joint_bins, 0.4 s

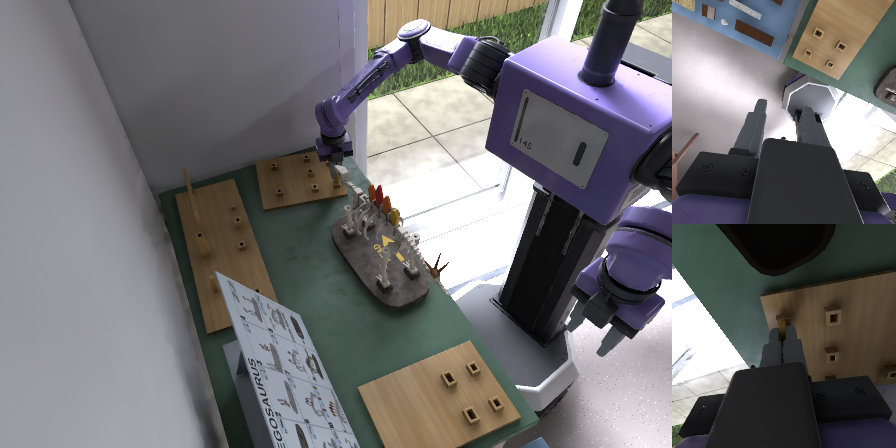R joints 126 108 38 113 -78 -94 -27, 350 -489 844, -1 0 -100, 92 -39 0, 6. L joints 147 61 49 104 -24 -118 75, 459 319 1150, 0 0 -100, 0 -100 0, 40. Torso joints 773. Base. Camera 967 418 1822, -38 -56 -74, -80 59 -4

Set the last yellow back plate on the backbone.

128 129 131 129 130 124 129 1 128 128 128 128 128 128 128 110 128 128 128 128
